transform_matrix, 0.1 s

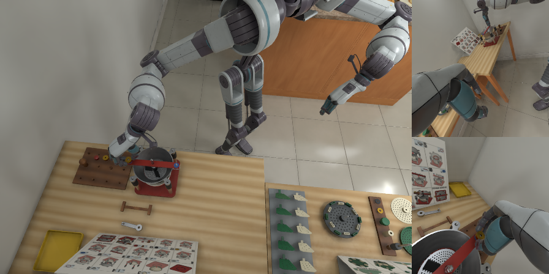R 44 -810 187, 0 0 -100, -32 -95 0, 18, tips 19 38 153, 34 78 154, 9 76 154. L 414 24 226, -2 -2 -100, 2 100 -2, 23, tips 21 -28 153, 22 -88 154, 9 -54 93. Base. Camera 552 -855 1113, -36 34 -87, 64 77 3
right matrix: 0.946 -0.324 0.002 0.044 -0.324 -0.946 -0.004 -0.810 0.003 0.003 -1.000 0.187; gripper: 0.018; thumb: 0.019 0.038 0.153; index: 0.034 0.078 0.154; middle: 0.009 0.076 0.154
left matrix: -1.000 0.020 -0.024 0.414 0.021 1.000 -0.018 0.024 0.023 -0.019 -1.000 0.226; gripper: 0.023; thumb: 0.021 -0.028 0.153; index: 0.022 -0.088 0.154; middle: 0.009 -0.054 0.093
base: 0.000 0.000 0.000

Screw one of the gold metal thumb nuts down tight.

right matrix: 0.997 0.072 0.003 0.044 0.072 -0.997 -0.003 -0.811 0.003 0.003 -1.000 0.186; gripper: 0.019; index: 0.033 0.078 0.154; middle: 0.009 0.077 0.154
left matrix: -1.000 0.020 -0.024 0.414 0.021 1.000 -0.018 0.023 0.024 -0.018 -1.000 0.225; index: 0.022 -0.089 0.154
